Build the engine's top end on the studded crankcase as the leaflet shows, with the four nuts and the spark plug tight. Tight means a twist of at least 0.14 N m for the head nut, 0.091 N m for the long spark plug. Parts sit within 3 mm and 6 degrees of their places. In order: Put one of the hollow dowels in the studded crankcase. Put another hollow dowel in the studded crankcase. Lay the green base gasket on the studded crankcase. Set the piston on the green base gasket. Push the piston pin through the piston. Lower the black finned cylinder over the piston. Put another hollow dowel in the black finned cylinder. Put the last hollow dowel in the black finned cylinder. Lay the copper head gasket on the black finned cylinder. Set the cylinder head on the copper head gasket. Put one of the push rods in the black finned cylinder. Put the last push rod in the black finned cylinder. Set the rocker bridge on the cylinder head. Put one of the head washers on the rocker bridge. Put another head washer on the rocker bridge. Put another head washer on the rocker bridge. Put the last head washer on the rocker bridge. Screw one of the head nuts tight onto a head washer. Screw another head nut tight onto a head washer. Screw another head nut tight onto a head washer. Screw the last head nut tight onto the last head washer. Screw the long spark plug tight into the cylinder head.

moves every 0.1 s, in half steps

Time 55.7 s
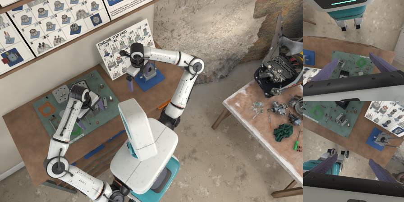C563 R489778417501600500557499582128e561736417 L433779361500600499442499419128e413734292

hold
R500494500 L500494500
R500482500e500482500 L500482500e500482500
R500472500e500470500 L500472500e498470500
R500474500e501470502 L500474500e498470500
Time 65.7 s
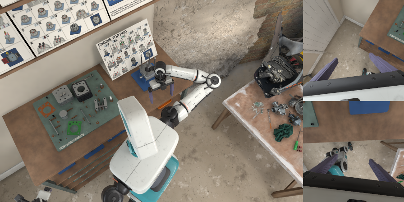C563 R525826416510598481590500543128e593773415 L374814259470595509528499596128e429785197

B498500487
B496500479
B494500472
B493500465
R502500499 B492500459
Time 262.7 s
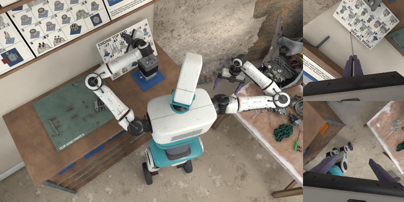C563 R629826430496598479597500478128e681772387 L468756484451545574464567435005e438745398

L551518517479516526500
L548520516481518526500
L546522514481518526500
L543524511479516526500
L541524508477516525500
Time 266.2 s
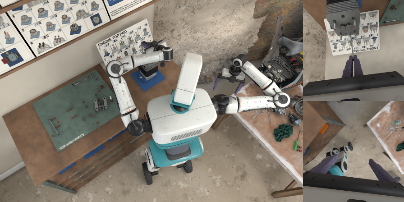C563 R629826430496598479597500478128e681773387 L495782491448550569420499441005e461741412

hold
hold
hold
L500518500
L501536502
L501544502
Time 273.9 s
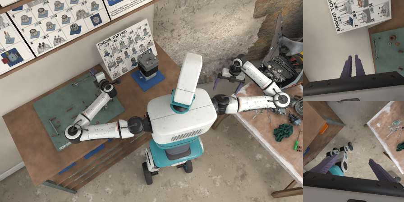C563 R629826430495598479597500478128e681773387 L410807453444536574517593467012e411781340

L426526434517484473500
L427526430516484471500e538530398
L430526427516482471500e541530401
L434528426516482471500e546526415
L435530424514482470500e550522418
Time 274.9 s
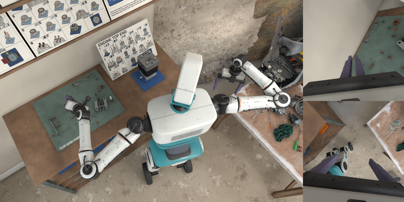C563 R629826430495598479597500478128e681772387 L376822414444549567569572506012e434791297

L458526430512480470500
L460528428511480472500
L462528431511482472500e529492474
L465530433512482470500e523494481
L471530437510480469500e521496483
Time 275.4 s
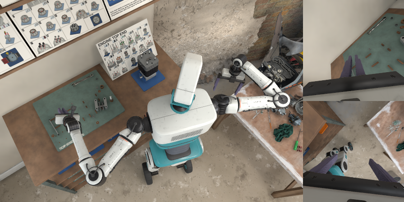C563 R629826430496598479597500478128e681773387 L365830395447557563584548527012e442790290

L476530440509478471500
L477530443509478471500
L479530445511478472500
L479530445511478472500
L479530445509480471500
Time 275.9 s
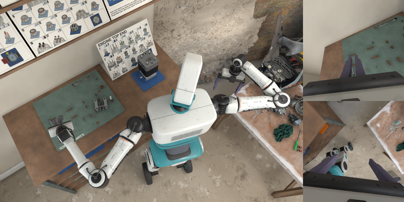C563 R629826430495598479597500478128e681773387 L359838379452565558585521548012e446789287

L480528448509480471500
L483526452509480473500e502512500
L488522464507484479500
L491520477506488485500
L494526484
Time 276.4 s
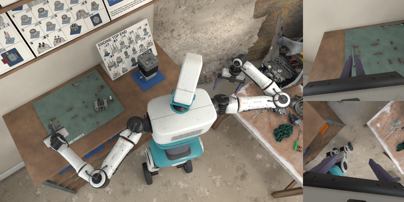C563 R629826430495598479597500478128e681773387 L356845369457570557580500560012e446791287

L497534489500498498500
L498538491
L499536498
L498522500
L500508500
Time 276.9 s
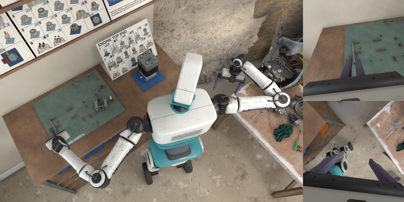C563 R629826430496598479597500478128e681773387 L355853368457570557580500561012e446794288

hold
hold
L502514499499500498500
L505528497
L505528497e501514502
L502520499
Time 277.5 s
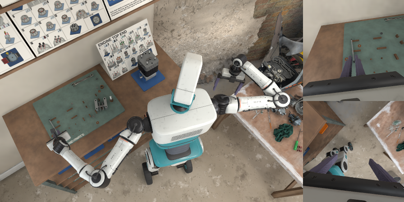C563 R629826430495598479597500478128e681772387 L356858367458571556580499560012e446795288

L500516498
L500514500
L500508500
hold
hold
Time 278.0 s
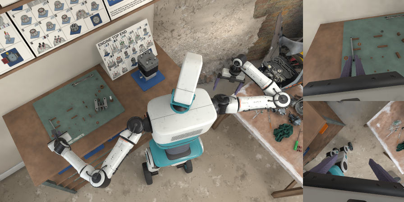C563 R629826430496598479597500478128e681772387 L356860367458571556580499561012e446796288

L500500500498500500487
hold
hold
hold
hold
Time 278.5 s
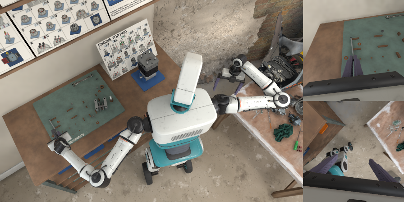C563 R629826430496598479597500478128e681772387 L356860367458572556580500561005e446796288

hold
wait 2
L500468500
L500434500e504480493
L502416500e504476493
L503412505e503478495
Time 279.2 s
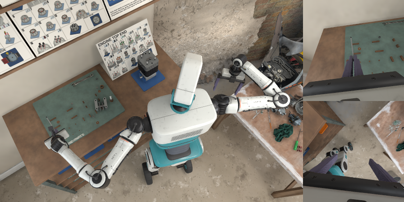C563 R629826430496598479597500478128e681773387 L356846368458572555580500561005e447792287

L511418515499504504500
L519432523496508507500
L523446531492514515500
L526458537490520522500
L530466545489524526500
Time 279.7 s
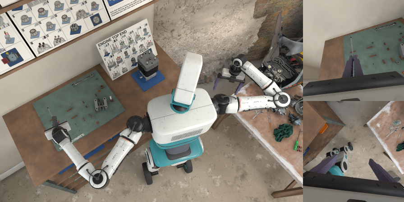C563 R629826430496598479597500478128e681772387 L362830375455570556585515550005e447786286

L536468552487524526500
L540468555487524526500e495492503
L542466556487524526500e493494504
L542466554487524526500e490492508
L544466556487524526500e485488511
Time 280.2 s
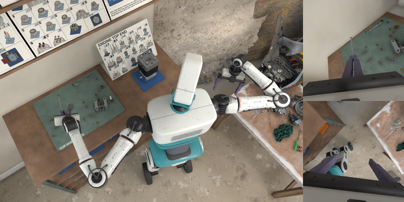C563 R629826430496598479597500478128e681773387 L373821390451565558587541527005e446783286

L545466559487524526500e480490514
L546468561485524525500e476490515
L546468561487524526500e472492520
L548468562487524526500e466494529
L550466564487524526500
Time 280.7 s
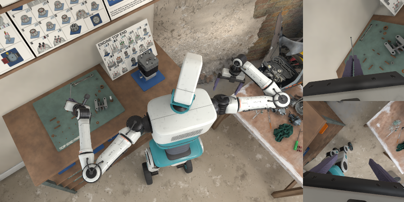C563 R629826430496598479597500478128e681773387 L386812407449560561577564501005e439780292

L552466565485524525500
L554468565485524525500
L555466568485524525500
L559466568485524525500
L563468568485522525500
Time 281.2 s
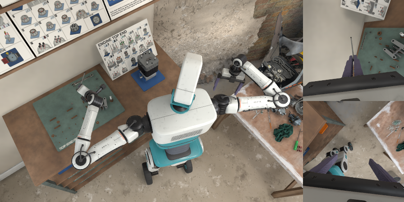C563 R629826430496598479597500478128e681772387 L402802425449557564557579476005e425777306

L565468568485522525500
L567468569483524525500
L566470564483524525500
L565470562483522525500
L565470560484522523500
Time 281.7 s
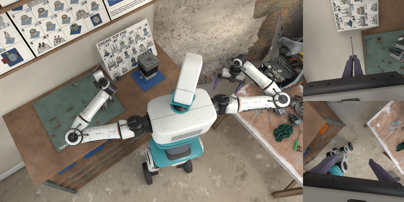C563 R629826430496598479597500478128e681772387 L421794443450555567530583453005e412780337

Re500502500 L567472560482524522500e488498631
L570472559482524524500e501490628
L573470555482522524500e511482627
L575472554480522522500
L577472554480524522500e531462607
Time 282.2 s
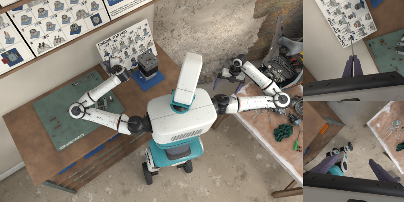C563 R629826430496598479597500478128e681773387 L440786458452557567500576435005e413777372

L576474552480524522500e535440583
L572474551483524520500e540426564
L569476546481524520500e541428551
L567480544479524519500e545428544
L567480544479524519500e550428539
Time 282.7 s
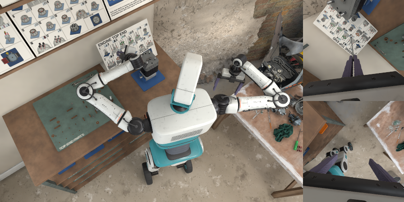C563 R629826430496598479597500478128e681773387 L460780471455561565471559425005e425758390

L570478542481524520500e554438540
L568480540481524520500
L566484541479524519500
L564486539479524519500
L563488536481524520500
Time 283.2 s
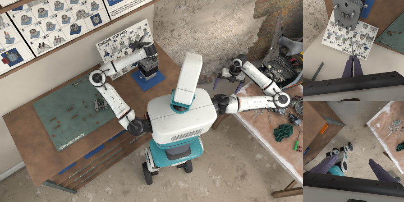C563 R629826430496598479597500478128e681773387 L478776482457565562445535424005e441746402

L560490534481524520500
L558492533481524520500
L558494533479524519500
L558494533479524517500
L550494529483522516500
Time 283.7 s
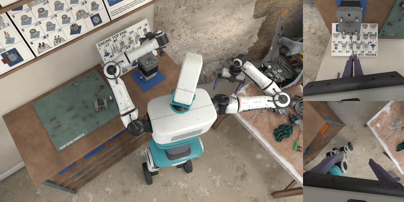C563 R629826430496598479597500478128e681773387 L494774491458570558425509434005e458742411

L539494524486518515500
L527498515489512510500
L516504508495508505500
L507510504
L501516502500502502500
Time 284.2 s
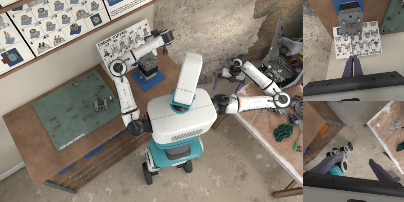C563 R629826430496598479597500478128e681773387 L500775494458571557419499441005e465741414

L500518502
L500518500
L500510500
hold
hold
hold
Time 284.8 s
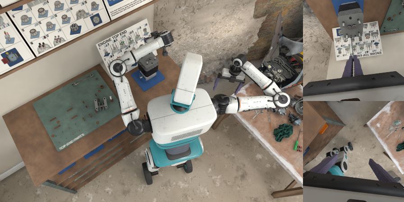C563 R629826430495598479597500478128e681773387 L500778494458571557419499441005e465742415

L500502500498500500500
L500506498
L500508498498498500500
L498508500
L500508500
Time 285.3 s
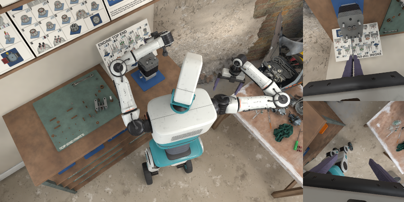C563 R629826430495598479597500478128e681773387 L500779494457572555420498440005e465743415

L500506500
L500506500
L500506500
L498506500
L498506501
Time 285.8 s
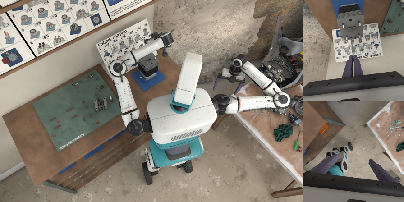C563 R629826430495598479597500478128e681773387 L499781494457572555420498440005e465743415

L500506502
L500506500
L500506500
hold
hold
hold
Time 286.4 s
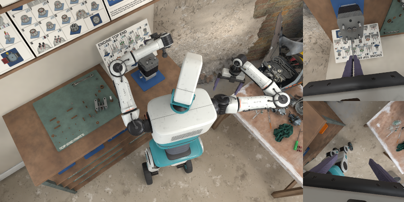C563 R629826430496598479597500478128e681773387 L499782494457572555420498440005e464744416

L500518498
L500538498
L500546502
L500544502
L500542500
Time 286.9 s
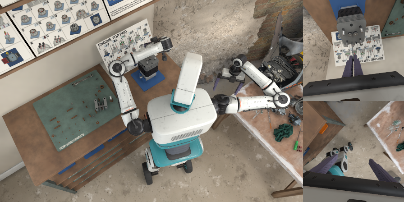C563 R629826430495598479597500478128e681773387 L500791494457571556420498440005e463747417

L500548500
L498544501
L498542501
L498524501
L497512503
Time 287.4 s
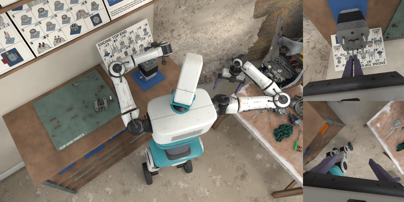C563 R629826430495598479597500478128e681773387 L500800494457571556420498441005e462752419

hold
hold
hold
L498508501
L498514501
L498516501
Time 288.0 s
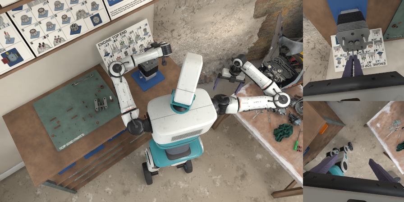C563 R629826430495598479597500478128e681773387 L500801494457571556420498440005e462752419

L497514503
L497514503
L497514503
L497514503
L497514505
